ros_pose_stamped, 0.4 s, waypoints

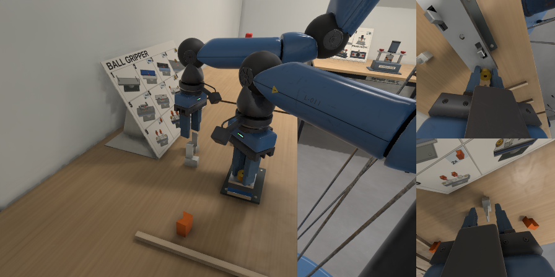R 511 -119 73, 0 0 -100, -25 -97 0, 42. L 319 51 93, -1 0 -100, -76 65 1, 25. Base. Camera 292 459 426, 23 -82 -52, -95 -30 6
right_pose: {position: {x: 0.5108, y: -0.1194, z: 0.0731}, orientation: {x: -0.992, y: 0.127, z: 0.000, w: 0.000}}
right_gripper: {position: 0.0423}
left_pose: {position: {x: 0.3186, y: 0.0510, z: 0.0934}, orientation: {x: 0.419, y: -0.908, z: -0.002, w: 0.003}}
left_gripper: {position: 0.0253}
base: {forward: 0.0000, left: 0.0000, turn_left: 0.000}

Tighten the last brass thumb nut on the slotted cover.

right_pose: {position: {x: 0.5109, y: -0.1194, z: 0.0730}, orientation: {x: -0.992, y: 0.127, z: 0.000, w: 0.000}}
left_pose: {position: {x: 0.3188, y: 0.0509, z: 0.0931}, orientation: {x: 0.114, y: -0.993, z: -0.003, w: 0.003}}
left_gripper: {position: 0.0227}
